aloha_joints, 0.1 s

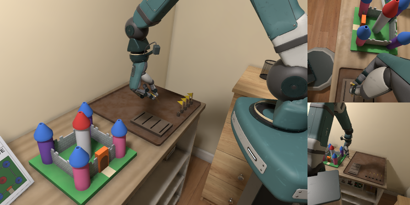R joints 31 29 111 50 -52, 379 -212 190, -68 -14 -72, 65 34 -68, 0, tips 15 38 125, 17 51 125, 6 43 69. Torso joints 741. Base. Camera 402 454 557, -4 -86 -51, -100 -1 9
[0.543, 0.511, 1.929, 0.880, -0.907, 0.00, 0.015, 0.038, 0.125, 0.017, 0.051, 0.125, 0.006, 0.043, 0.069, 0.741, 0.000, 0.000, 0.000]

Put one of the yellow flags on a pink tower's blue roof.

[0.433, 0.389, 2.032, 0.717, -0.575, 0.00, 0.015, 0.042, 0.125, 0.017, 0.049, 0.125, 0.006, 0.043, 0.070, 0.741, 0.000, 0.000, 0.000]
